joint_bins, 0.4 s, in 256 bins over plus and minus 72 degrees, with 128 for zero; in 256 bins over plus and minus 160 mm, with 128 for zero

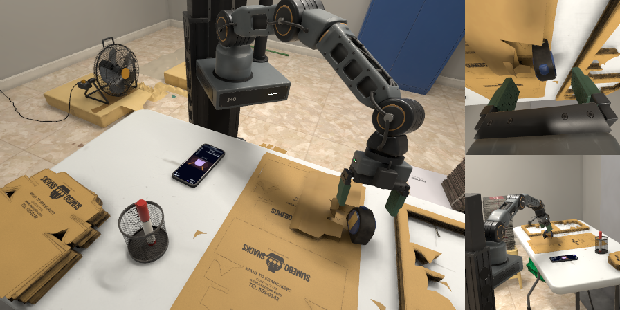R joints -8 65 46 -16 54 49, 735 53 91, 30 -18 -94, 55 84 1, 94. Torso joints 430. Camera 946 -367 514, -68 31 -66, 35 93 7

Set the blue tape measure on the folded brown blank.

128 130 126 129 128 124 254 128
